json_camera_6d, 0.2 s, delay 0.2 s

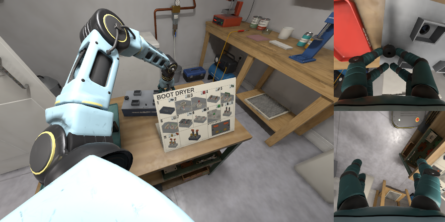R 414 198 207, 0 67 75, -74 -50 45, 112, tips 19 -66 131, 19 66 131, -19 66 131, -19 -66 131. L -5 -117 763, -5 46 89, -98 15 -14, 22, tips 19 19 131, 19 -20 131, -19 -8 128, -19 9 128. Base. Head 42 48. Camera 601, 0 -67 -75
{"right": {"position": [0.414, 0.198, 0.207], "rotation": [-0.671, 0.552, -0.495, -0.741, -0.500, 0.447], "gripper": 0.112, "thumb": [0.019, -0.066, 0.131], "index": [0.019, 0.066, 0.131], "middle": [-0.019, 0.066, 0.131], "ring": [-0.019, -0.066, 0.131]}, "left": {"position": [-0.005, -0.117, 0.763], "rotation": [0.194, 0.876, -0.441, -0.979, 0.148, -0.137], "gripper": 0.022, "thumb": [0.019, 0.019, 0.131], "index": [0.019, -0.020, 0.131], "middle": [-0.019, -0.008, 0.128], "ring": [-0.019, 0.009, 0.128]}, "base": [0.000, 0.000, 0.000], "head": [0.734, 0.839]}

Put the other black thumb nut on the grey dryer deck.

{"right": {"position": [0.414, 0.198, 0.207], "rotation": [-0.671, 0.552, -0.495, -0.741, -0.500, 0.447], "gripper": 0.112, "thumb": [0.019, -0.066, 0.131], "index": [0.019, 0.066, 0.131], "middle": [-0.019, 0.066, 0.131], "ring": [-0.019, -0.066, 0.131]}, "left": {"position": [-0.005, -0.114, 0.767], "rotation": [0.194, 0.876, -0.441, -0.979, 0.149, -0.137], "gripper": 0.007, "thumb": [0.019, 0.014, 0.130], "index": [0.019, -0.011, 0.128], "middle": [-0.019, -0.011, 0.129], "ring": [-0.019, 0.012, 0.129]}, "base": [0.000, 0.000, 0.000], "head": [0.734, 0.839]}
